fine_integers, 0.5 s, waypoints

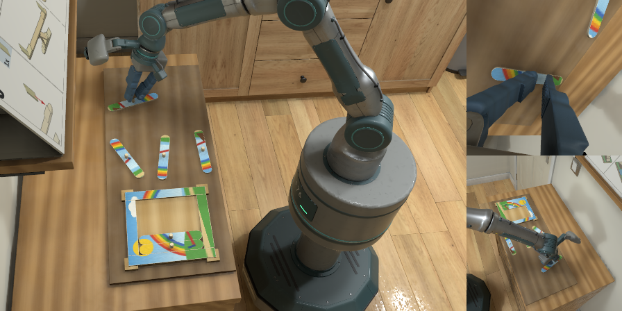R 611 -317 52, 34 5 -94, 93 12 34, 14. Camera 800 729 1143, -29 -55 -78, -94 34 10
61066,-31746,5222,19122,21660,3878,1425

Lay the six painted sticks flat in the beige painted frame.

60881,-32346,3860,19122,21649,3866,1425
